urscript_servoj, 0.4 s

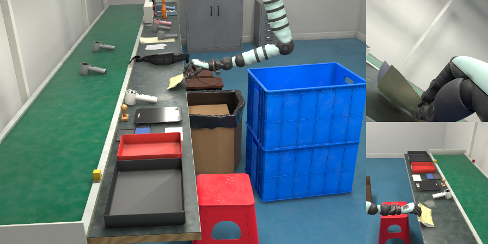R joints 10 -26 105 -11 6 -2, 409 -2 59, 75 1 -66, 66 0 75, 0, tips 15 34 125, 20 48 125, 5 49 126, -11 47 122, -28 48 109. Torso joints 267. Base. Camera 463 2209 792, -1 -91 -42, -100 3 -4
servoj([0.1817, -0.4512, 1.8376, -0.1873, 0.1038, -0.0291])
rq_move(255)
set_thumb([0.015, 0.034, 0.125])
set_index([0.020, 0.048, 0.125])
set_middle([0.005, 0.049, 0.126])
set_ring([-0.011, 0.047, 0.122])
set_little([-0.028, 0.048, 0.109])
set_torso([0.267])
set_base([0.000, 0.000, 0.0000])

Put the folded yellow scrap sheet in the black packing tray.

servoj([0.1979, -0.3058, 1.9800, -0.2553, -0.1999, 0.0273])
set_thumb([0.016, 0.051, 0.120])
set_index([0.020, 0.040, 0.121])
set_middle([0.005, 0.045, 0.124])
